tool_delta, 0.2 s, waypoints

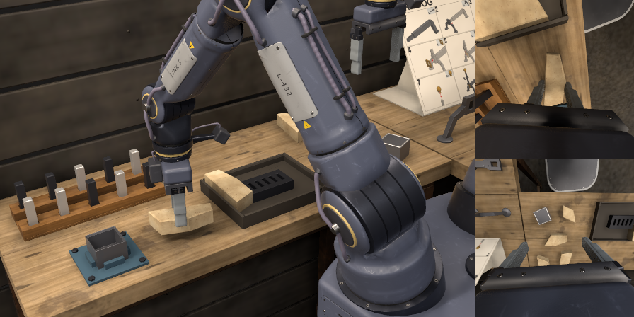R 279 415 1190, 0 100 0, -80 0 -60, 110. L -126 594 905, 0 100 0, 21 0 -98, 40. Base. Camera 644, -1 47 88, 100 3 0

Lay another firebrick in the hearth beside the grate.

R500500500 L499501477500500501488 B500500500
